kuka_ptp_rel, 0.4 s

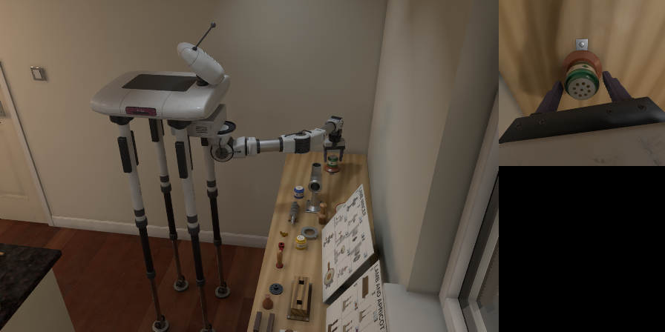R joints -12 90 -97 59 -86 84 146, 735 438 62, 0 1 -100, -97 -26 0, 74. Torso joints 663. Base. Camera 760 -1635 1235, -20 84 -51, 98 22 -3

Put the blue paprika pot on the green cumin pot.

PTP_REL {A1 6.83, A2 3.44, A3 1.70, A4 12.79, A5 -1.10, A6 -0.55, A7 -28.56}
GRIP(78.3)
